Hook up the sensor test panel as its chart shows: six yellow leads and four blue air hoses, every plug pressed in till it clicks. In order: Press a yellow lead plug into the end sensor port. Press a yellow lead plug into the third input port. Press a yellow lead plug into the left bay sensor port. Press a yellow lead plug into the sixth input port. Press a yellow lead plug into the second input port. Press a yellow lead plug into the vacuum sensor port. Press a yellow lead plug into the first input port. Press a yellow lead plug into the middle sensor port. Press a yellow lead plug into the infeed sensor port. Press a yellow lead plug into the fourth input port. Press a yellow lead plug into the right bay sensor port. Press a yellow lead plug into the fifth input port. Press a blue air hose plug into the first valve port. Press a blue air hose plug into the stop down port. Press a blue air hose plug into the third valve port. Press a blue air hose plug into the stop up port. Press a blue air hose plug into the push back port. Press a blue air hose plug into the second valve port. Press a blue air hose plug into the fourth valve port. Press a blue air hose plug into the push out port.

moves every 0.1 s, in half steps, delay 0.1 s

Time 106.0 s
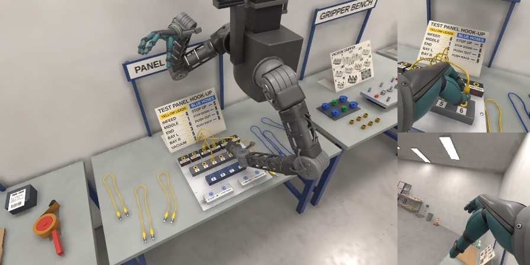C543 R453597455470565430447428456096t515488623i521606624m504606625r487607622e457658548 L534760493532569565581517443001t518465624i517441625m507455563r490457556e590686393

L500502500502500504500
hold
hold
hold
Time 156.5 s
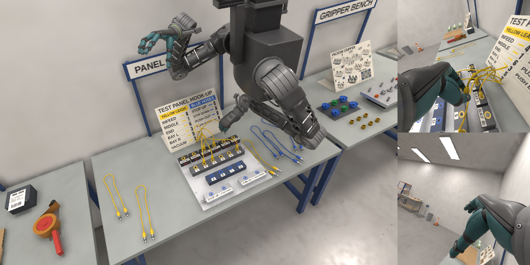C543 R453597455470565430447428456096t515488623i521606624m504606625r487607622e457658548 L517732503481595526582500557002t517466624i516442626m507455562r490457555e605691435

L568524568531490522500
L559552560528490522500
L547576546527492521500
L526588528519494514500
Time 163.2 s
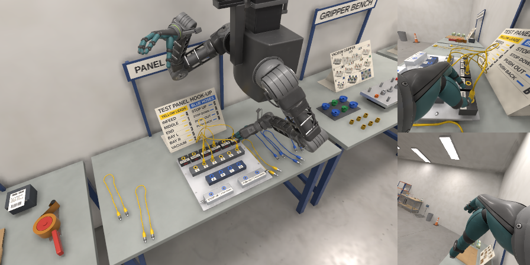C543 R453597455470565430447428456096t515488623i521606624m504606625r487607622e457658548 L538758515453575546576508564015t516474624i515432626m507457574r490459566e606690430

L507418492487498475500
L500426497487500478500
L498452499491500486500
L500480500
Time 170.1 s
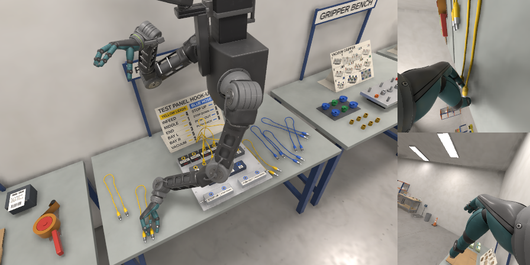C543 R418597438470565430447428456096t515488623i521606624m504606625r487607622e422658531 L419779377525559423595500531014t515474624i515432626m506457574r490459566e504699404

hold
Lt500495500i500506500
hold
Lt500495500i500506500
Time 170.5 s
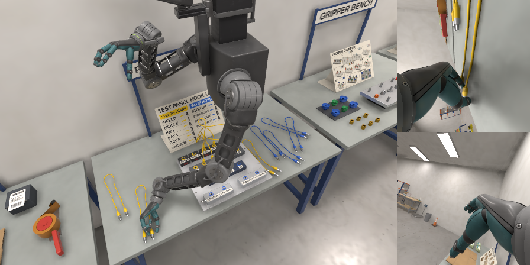C543 R418597438470565430447428456096t515488623i521606624m504606625r487607622e422658531 L419779377525559423595500531011t515472624i515435626m506457574r490459566e504699404

Lt500496500i501506500
Lt500496500i501506500
Lt500496500i501507500
Lt500497499i500505498
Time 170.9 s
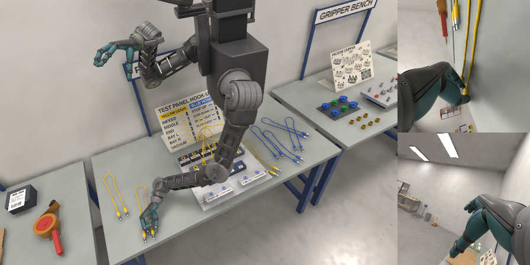C543 R418597438470565430447428456096t515488623i521606624m504606625r487607622e422658531 L419779377525559423595500531004t515468625i516441626m506457574r490459566e504699404

Lt501490497i502511496m500500498r500500498
Lt501487496i502512495m500500497r500500497
Lt501492497i501507497m500500497
Lm500500497r500500497
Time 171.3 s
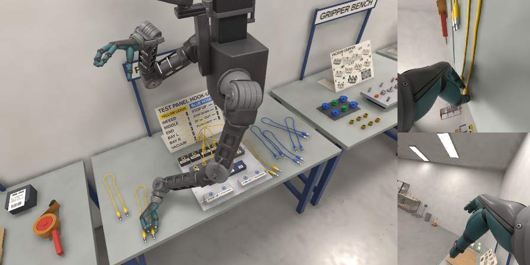C543 R418597438470565430447428456096t515488623i521606624m504606625r487607622e422658531 L419779377525559423595500531003t515467624i516443626m506457572r490459563e504699404

L500502500m500500497r500500497
L500502500t501492498i501507498m500500497
Lm500500497r500499497
L502502501t501490498i501508498m500500497
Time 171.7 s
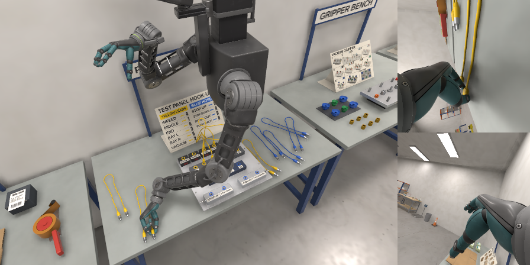C543 R418597438470565430447428456096t515488623i521606624m504606625r487607622e422658531 L419779377525559423595500531003t515468624i516443625m506456568r490459560e504699404

Lt501488497i502510497m500500497r500499497
Lt501487496i502512496m500500497
L500498500t502483494i503516494r500499498
L502480501t503478492i504521491m500499498
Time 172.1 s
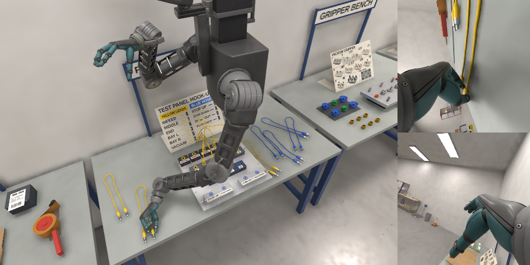C543 R418597438470565430447428456096t515488623i521606624m504606625r487607622e422658531 L419779377525559423595500531002t515467624i516443626m506456565r490458557e504699404

L502456504502500501500t502481493i503518492r500499499
L502432515507504504500t501488497i502512496m500499498
L501418530514508505500t501491497i502509497e552502468
L499412547523510507500t502489497i502510497e549500471
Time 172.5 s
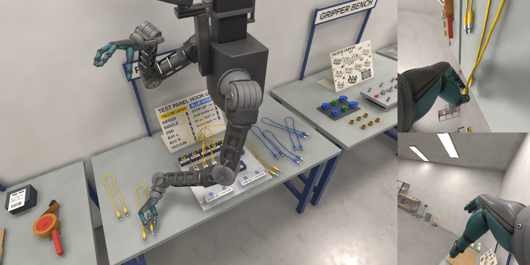C543 R418597438470565430447428456096t515488623i521606624m504606625r487607622e422658531 L419766381521564426596500528003t515467624i516442626m507455562r490457556e513700399

L497416556526510507500t502486495i502513495e541502480
L498448538517506504500t502484495i502516494
L499482513t502482494i503518493
L500498500t502485495i503515494
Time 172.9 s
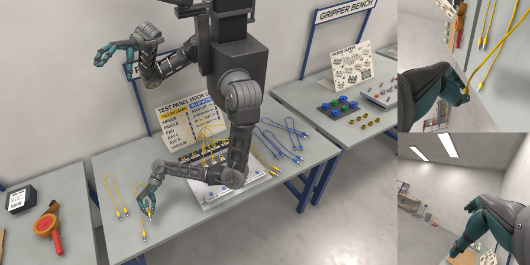C543 R418597438470565430447428456096t515488623i521606624m504606625r487607622e422658531 L418755389515574434597501523003t515466624i516443626m507455562r490457556e519700396

Lt501491497i501510496
hold
L499494507503502500500t501488496i501512496
L497466534516508503500t502485495i503514495
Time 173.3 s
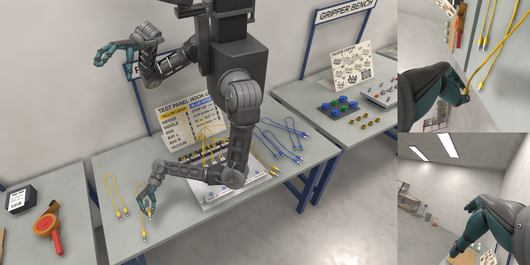C543 R418597438470565430447428456096t515488623i521606624m504606625r487607622e422658531 L418754389516573434597500523003t515467624i516443625m507455562r490457556e519700397

L497438558529512507500
L496430565534514506500t502485495
L499436562534514503500t502482494i502518493
L508442560534514503500t502479492i502521491
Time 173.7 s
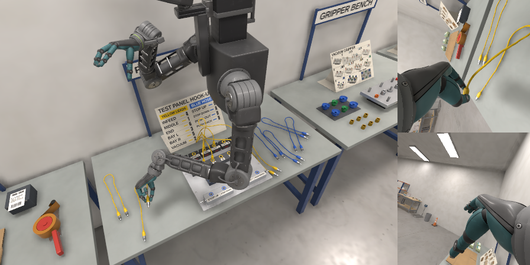C543 R418597438470565430447428456096t515488623i521606624m504606625r487607622e422658531 L417741403506588452599500513003t515466624i517443626m507455562r490457556e523700396

L521452561536514505500t502485495i501515494
L535464560536514502500
L542474561536514502500t505484495i498517493
L549484559536514502500i502517494
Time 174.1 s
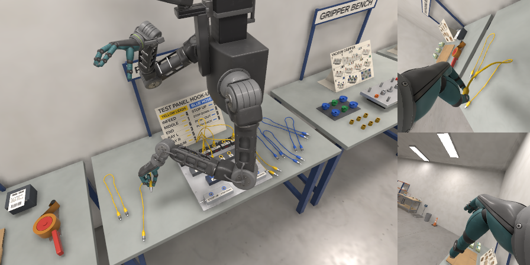C543 R418597438470565430447428456096t515488623i521606624m504606625r487607622e422658531 L422733416501596473600500504002t514466624i516442625m507455562r490457556e529700396

L555494556535514499500t504481493i504520492e553490485
L555500553535514496500t501486495i502515494
L556500551535514496500t501483494i502519492
L559502551535514496500t501485495i499517493
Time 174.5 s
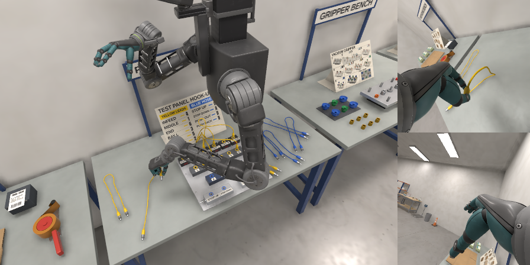C543 R418597438470565430447428456096t515488623i521606624m504606625r487607622e422658531 L435732430500600502600500492002t516466624i517442626m507455562r490457556e543698393

L560504553535514496500t502486495i501515494
L559504554535514496500t502482494i501518492
L561502558536514495500t502485495i503516494
L564502561535514493500t502484495
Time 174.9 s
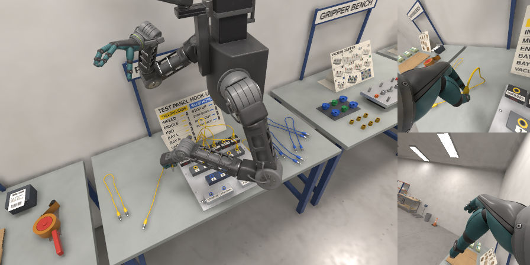C543 R418597438470565430447428456096t515488623i521606624m504606625r487607622e422658531 L447732442504597524599500483002t516466624i516443625m507455562r490457556e551694390

L565504565535514491500t502481493i504520492
L568512568535516491500t501483494i503518493
L567528566533514492500t501486496i501516494
L557558553529512491500t502483494i499519492
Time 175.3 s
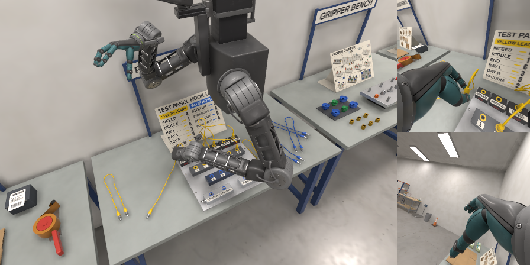C543 R418597438470565430447428456096t515488623i521606624m504606625r487607622e422658531 L464735459515586550596500471002t516466624i517442626m507455562r490457556e560689387

L542582540525510490500t502485495i501516493
L523588520515506495500t503484494i502517493
L510582506t503480493i504519492
L507570501t502477491i504522490
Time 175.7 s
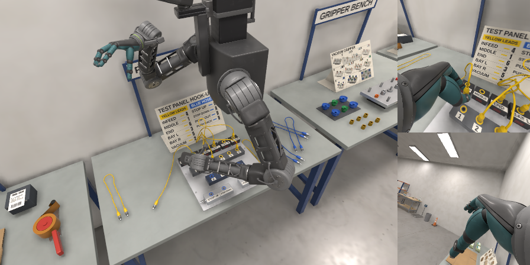C543 R418597438470565430447428456096t515488623i521606624m504606625r487607622e422658531 L470750464521578558594500466003t516466624i516443625m507455562r490457556e559689385

L504556501t501485495i501515494e491508511
L500532500e494506510
L500514500t503486495e496504505
Le499502502
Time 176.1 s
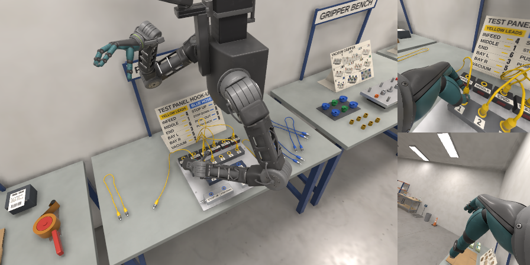C543 R418597438470565430447428456096t515488623i521606624m504606625r487607622e422658531 L471760465521578559594500466002t516466624i516442625m507455562r490457556e557691387

hold
hold
L500500500502500501500
L501502498506502508500
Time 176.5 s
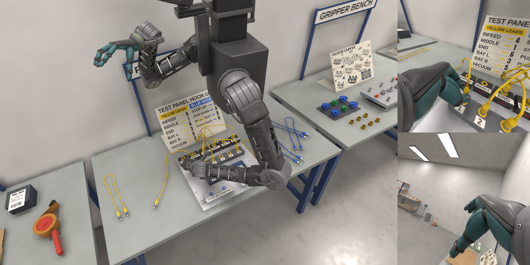C543 R418597438470565430447428456096t515488623i521606624m504606625r487607622e422658531 L471761464521578559594500467003t517466624i516443625m507455562r490457556e557691387

L503504497509502511500t500485495
L502506494506500508500
L498508496
L498512499
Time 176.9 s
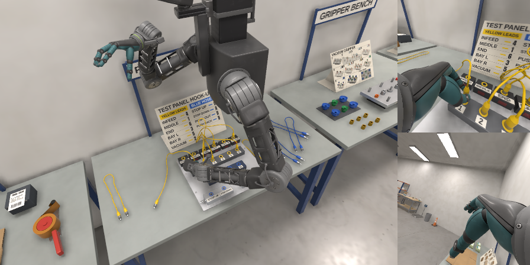C543 R418597438470565430447428456096t515488623i521606624m504606625r487607622e422658531 L471762464516577562594507466003t517466624i516442625m507455562r490457556e556690384

L500512500
L502510501
Lt500482494i503518493m500500501
Lt500479492i504522491
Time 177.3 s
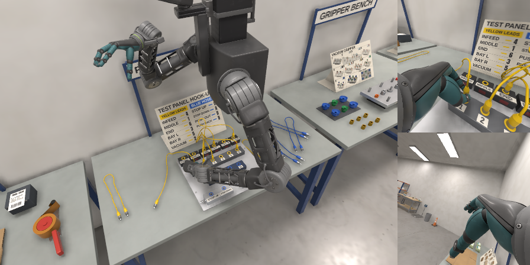C543 R418597438470565430447428456096t515488623i521606624m504606625r487607622e422658531 L471763464516577562594508466003t517466624i516442625m507455562r490457556e555690384

L501502498t501476491i505525489
Lt501470487i506530485
Lt502466484i507533481
L503504500499500502500
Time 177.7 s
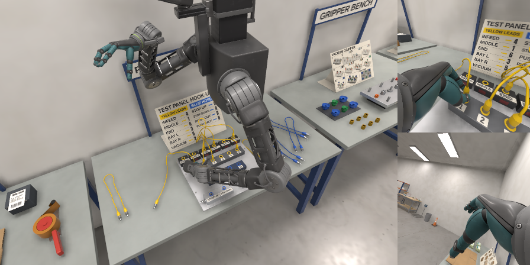C543 R418597438470565430447428456096t515488623i521606624m504606625r487607622e422658531 L471763464516577562594507466002t517466624i516443625m507455563r490457556e555690384

L503506500497500503500
L504508498498500506500
L507510498501500508500
L508512497502500507500
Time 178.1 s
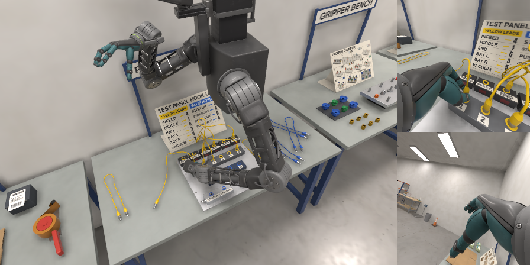C543 R418597438470565430447428456096t515488623i521606624m504606625r487607622e422658531 L471764464514578562594510466001t517465624i516443625m507455563r490457556e555690384

L510518495503500508500
L512524495502500510500
L512530495499500507500
L510528495t500468484i507535480
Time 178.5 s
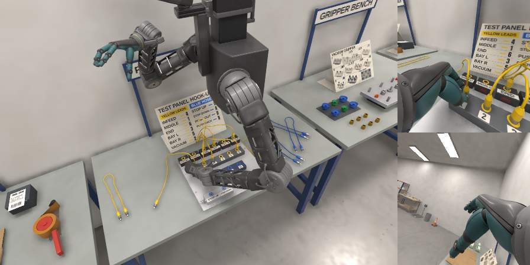C543 R418597438470565430447428456096t515488623i521606624m504606625r487607622e422658531 L471766463508576564593518467000t519463623i516441626m507455563r490457556e556690384

L510526495t500469484
L508522497
L504514501497500492500
L499504504493500486500t498472486
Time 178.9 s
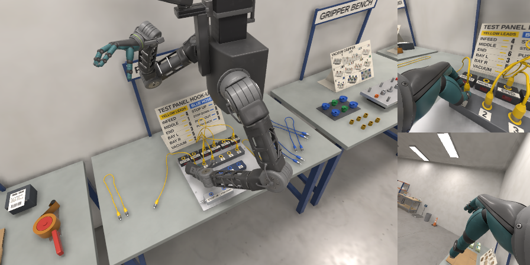C543 R418598438470565430447428456096t515488623i521606624m504606625r487607622e422658532 L471767463508576564593518467000t522461622i516440626m507455563r490457556e556690384

L499504504494500489500e482500487
L500506503497500495500
hold
hold
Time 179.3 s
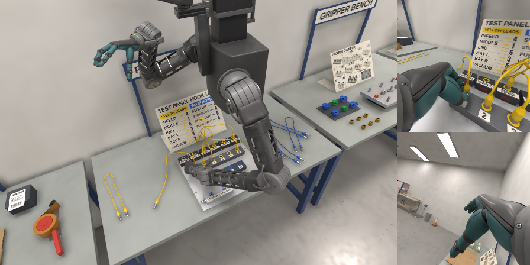C543 R418597438470565430447428456096t515488623i521606624m504606625r487607622e422658531 L471766463513577562593512466000t521463623i516441626m507455563r490457556e553690381

L502500501500500500500
hold
Lt499470485i507536481
hold
L500500500
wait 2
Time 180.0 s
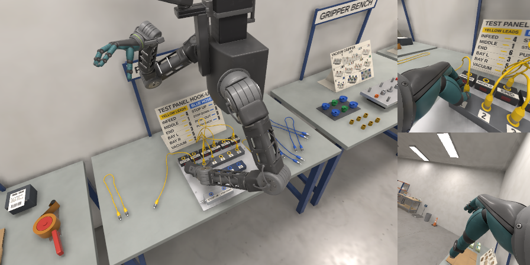C543 R418597438470565430447428456096t515488623i521606624m504606625r487607622e422658531 L471766463512577562593512466000t520463623i516441626m507455563r490457556e553689381

hold
Lt500478490i505526488
L500504503t500493498i501508498
L500506503t500501500i500499500
L500506503t500503500i500497500
L500506503498500499500t499505500i499494500
Lt496510501i499492499m500499503r500502505
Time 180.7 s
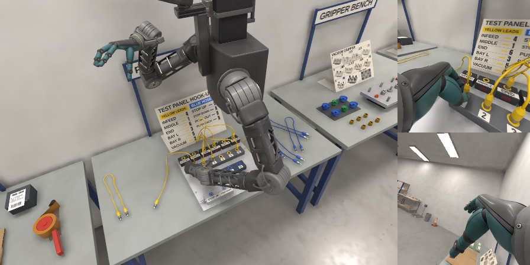C543 R418597438470565430447428456096t515488623i521606624m504606625r487607622e422658531 L471767463513577562593512466003t521465623i515438626m507455563r490457556e553690382

L500500500t495508501i499494499m500501506r500503506
Lt496504501i500498500m500503506r500502507
L500496497m500501506r500501505
L498480485t499500500m500499504r500500504
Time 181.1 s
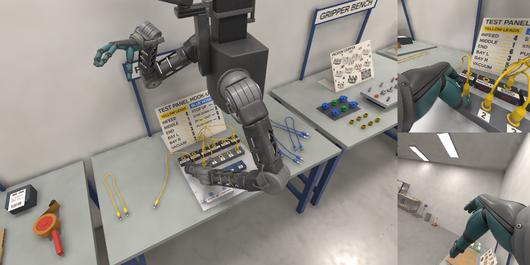C543 R418597438470565430447428456096t515488623i521606624m504606625r487607622e422658531 L471767464513578562593511466015t516474624i515431626m507457569r490460563e553690382

L492460469m499499504
L487442460493498502500i500501499
L483430461483498504500
L478430467475498507500m500500501e537488506
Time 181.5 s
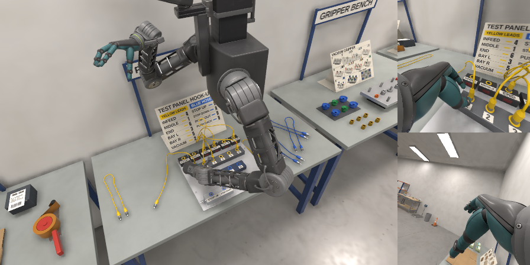C543 R418597438470565430447428456096t515488623i521606624m504606625r487607622e422658531 L470759458512579560594511467015t516474624i515432626m506456573r490460566e555686377

L474436472468496509500
L473444476465494509500
L470452477464494511500
L463466476464496511500
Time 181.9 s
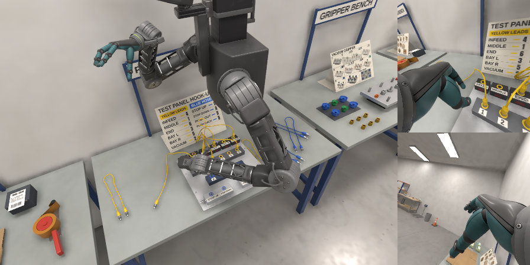C543 R418597438470565430447428456096t515488623i521606624m504606625r487607622e422658531 L464746451505591542594510467014t515474624i515433625m506456574r490460566e562685381

L457480473464496508500
L454492471464494508500
L458502472464496511500
L460510476464496511500
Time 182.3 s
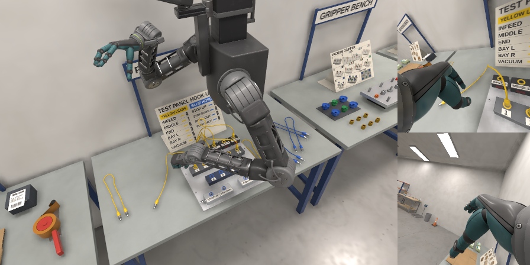C543 R418597438470565430447428456096t515488623i521606624m504606625r487607622e422658531 L455741444498599516595507468014t515474624i515433625m506456574r490460566e561690390

L459516477465496509500
L460518479465496509500
L464518477464496508500
L464520477464498508500
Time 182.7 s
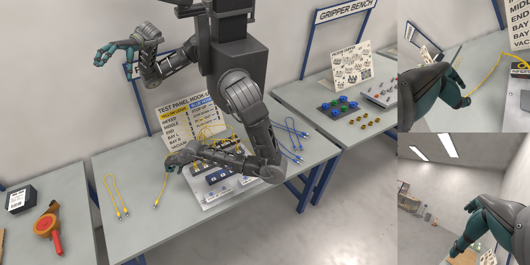C543 R418597438470565430447428456096t515488623i521606624m504606625r487607622e422658531 L445744437490599487595506470014t515474624i515433625m506456574r490460566e555696399

L463524478464498508500
L463526478462496510500
L463528478465496509500
L462532477465498509500
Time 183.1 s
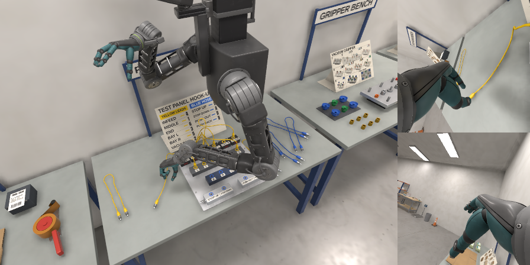C543 R418597438470565430447428456096t515488623i521606624m504606625r487607622e422658531 L438749431485592463596504471014t515474624i515433625m506456574r490460566e551699405

L461534474464498508500
L462538477464498508500e458510514
L462544477464498508500e447510496
L460554473465498509500e437508490
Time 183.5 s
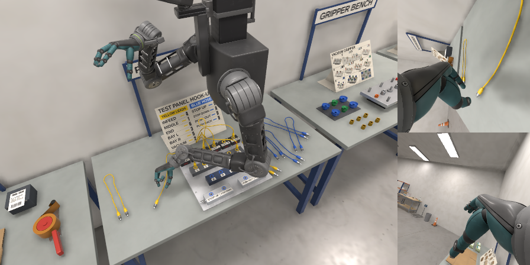C543 R418597438470565430447428456096t515488623i521606624m504606625r487607622e422658531 L430756425481578440596502472014t515474624i515433625m506456574r490460566e543701410

L461558474468500509500e431506488
L464554477476500506500e439502494
L472544478487500502500
L485526487494500500500
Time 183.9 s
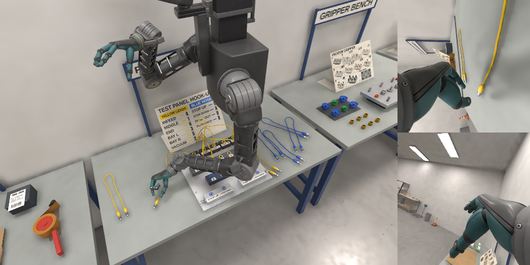C543 R418597438470565430447428456096t515488623i521606624m504606625r487607622e422658531 L420768418477560423596501472014t515474624i515433625m506456574r490460566e527702408

L495512496
hold
L502502501
hold
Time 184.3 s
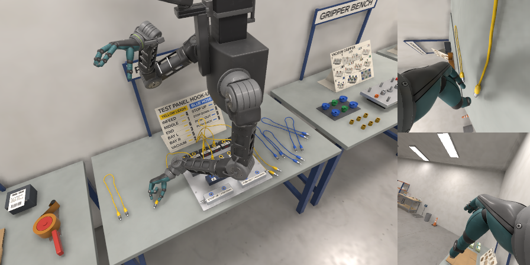C543 R418597438470565430447428456096t515488623i521606624m504606625r487607622e422658531 L419770417477558422596500472014t515474624i515433625m506456574r490460566e526703409

hold
L500522500
L500542500
L499542502
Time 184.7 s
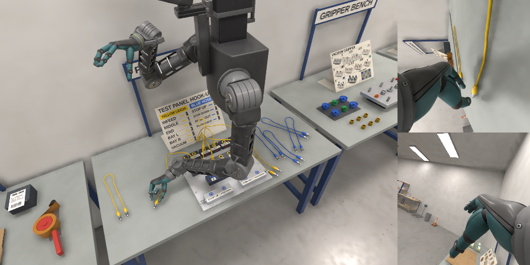C543 R418597438470565430447428456096t515488623i521606624m504606625r487607622e422658531 L419773417478559422596500472014t515474624i515433625m506456574r490460566e526703409

L497530503
L499518502
hold
hold
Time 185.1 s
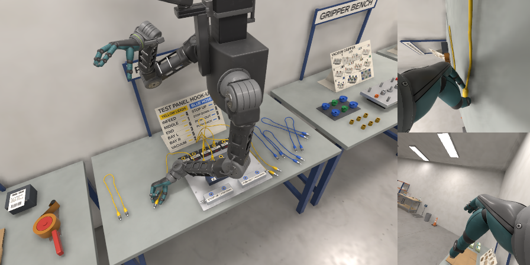C543 R418597438470565430447428456096t515488623i521606624m504606625r487607622e422658531 L419779418477558422596500472014t515474624i515433625m506456574r490460566e522703411

Lt501497500i501502500
L500500500t501494499i501506499m500500497r500500498
L500500500500498500500t501493499i501507499r500500497
L500500500t501494499i501506499m500500497
Lt500496499i500505499m500500497r500500497
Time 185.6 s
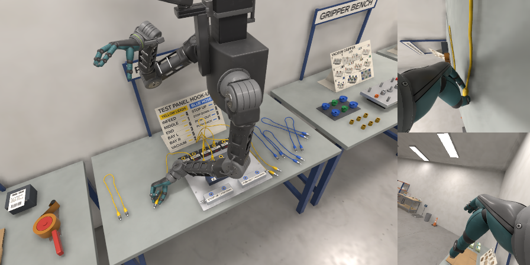C543 R418597438470565430447428456096t515488623i521606624m504606625r487607622e422658531 L419779418478558422596500473007t515469623i516437625m506456572r490460564e522703412

Lt500496499i500504499m500500497r500500497
Lm500500497
Lm500500497r500499497
Li500503499m500500497
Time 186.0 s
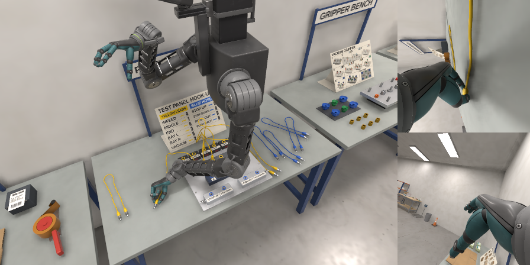C543 R418597438470565430447428456096t515488623i521606624m504606625r487607622e422658531 L419779418478559422596500473003t515466623i516439624m506456568r490460560e522703412

Lm500500497r500499498
Lm500499498r500499498
hold
Lr500499499
hold
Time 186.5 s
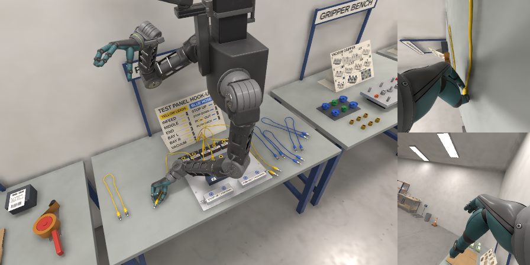C543 R418597438470565430447428456096t515488623i521606624m504606625r487607622e422658531 L419779418478559422596500473004t515466623i516440624m506455564r490458557e522703412

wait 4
Lt500498500i500502500
Lt499500500i500501500
Lt500502500i500498500
Lt500502500
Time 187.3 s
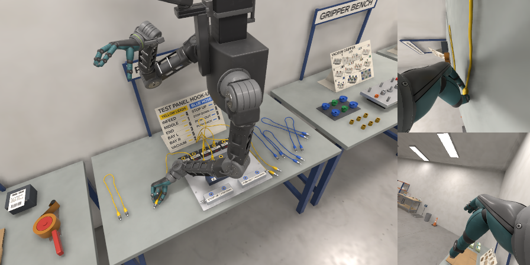C543 R418597438470565430447428456096t515488623i521606624m504606625r487607622e422658531 L419779418478559422596500473004t515467623i516439624m506455564r490457557e522703412

hold
Lt500502500i500499500m500500502r500501502
L500492500t500504501i499497501m500499504r500501505
L500474500t500504501i499496501m500501506r500502506
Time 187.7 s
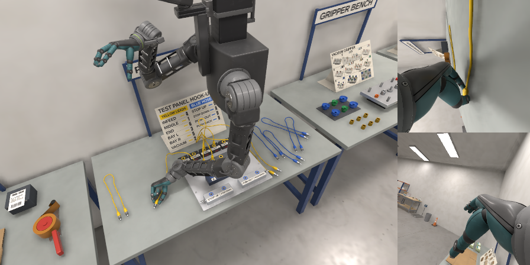C543 R418597438470565430447428456096t515488623i521606624m504606625r487607622e422658531 L419778418478559422596500473009t515470623i516436624m506455566r490458559e522703412

L500462500t500504501m500500504r500501505
L501460498r500501504
L501470498m500500502
L500484500m500500502r500500502
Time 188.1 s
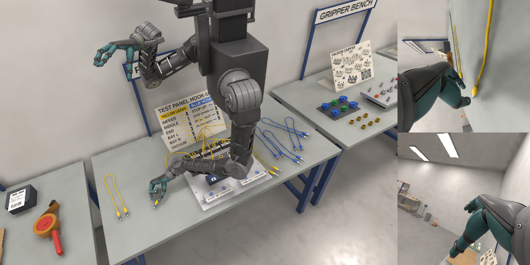C543 R418597438470565430447428456096t515488623i521606624m504606625r487607622e422658531 L419771418478559422596500473014t515473624i515433625m506456570r490460565e525703410

Lm500500502
Lm500500502
hold
L498512499m500500502
L497532497
